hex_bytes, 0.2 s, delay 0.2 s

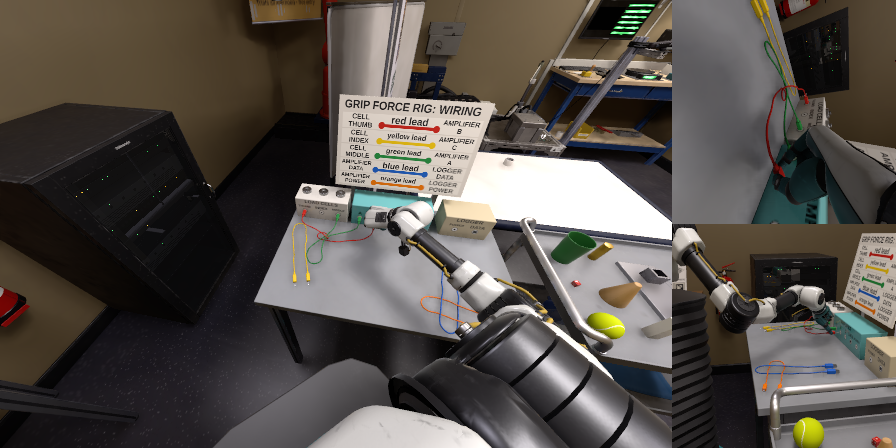R 143 601 579, 10 81 58, -98 0 18, 1, tips 16 35 124, 16 58 126, 7 45 64, -11 43 56, -22 42 51. Base. Camera 650, 0 71 70, 100 0 0

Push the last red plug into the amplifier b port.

7D57F88237CE80F7C8FFF8008008008008008008007FF7F18027FF7F2800800800800800800
